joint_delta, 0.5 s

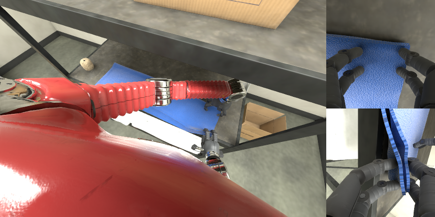R joints -34 17 -26 125 -25 -42 32, 306 -133 878, 74 14 -65, 64 11 76, 0, tips 18 18 135, 18 32 147, -18 33 147, -18 23 130. L joints 51 -11 -73 54 -141 83 -31, 485 -129 883, 9 0 -100, -6 -100 -1, 57, tips 19 36 147, 18 -37 146, -18 -37 146, -18 36 147. Torso joints 610. Head 25 63. Camera 70 26 1514, 41 19 -89, 42 -91 0

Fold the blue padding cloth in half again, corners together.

R500500500500501500500500t500507494i500466485m500464485r500511492 L499501499498500497499483t500490500i500508500m500507500r500492500 E500500
